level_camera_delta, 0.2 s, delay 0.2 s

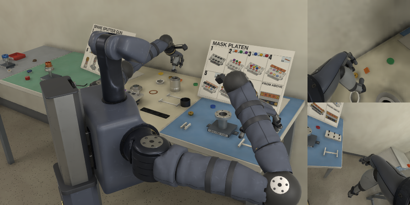R 300 589 923, 0 100 0, 91 0 42, 96, tips 15 -12 123, 21 106 124, 4 106 125, -13 107 122, -28 104 102. L 100 710 1783, 0 100 -1, -50 0 -87, 30, tips 16 -14 110, 16 -76 108, 6 -43 74, -10 -40 66, -21 -39 59. Base. Camera 785, -2 45 89, 100 5 0

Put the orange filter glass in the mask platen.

R500500500 L507525512501500500493t500494496i500505499m500500499r500500499l501501500 B500500500
